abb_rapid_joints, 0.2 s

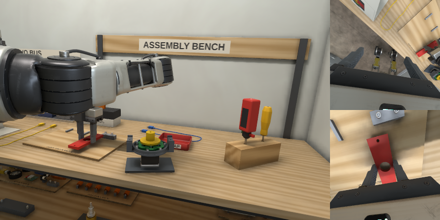R joints 97 49 -106 105 -88 79 -91, 436 -213 887, 0 0 -100, -55 -83 0, 43. L joints 114 24 -83 80 -70 109 -120, 455 98 1138, 0 0 -100, 0 -100 0, 110. Torso joints 376. Base. Camera -356 -295 1176, 94 -26 -22, -25 -97 5
T_ROB_R: MoveAbsJ [97.2,49.1,-105.7,105.4,-88.3,78.8,-91.0], vmax, fine, tool0;
T_ROB_R: g_MoveTo 42.9;
T_ROB_L: MoveAbsJ [113.8,23.7,-83.4,79.6,-70.5,109.2,-119.5], vmax, fine, tool0;
T_ROB_L: g_MoveTo 110.0;
Set_torso [376.4];
Set_base [0.0,0.0,0.0];

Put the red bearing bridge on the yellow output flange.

T_ROB_R: MoveAbsJ [98.4,49.4,-104.9,105.6,-87.2,80.3,-91.2], vmax, fine, tool0;
T_ROB_R: g_MoveTo 33.0;
Set_base [-0.2,0.0,0.0];
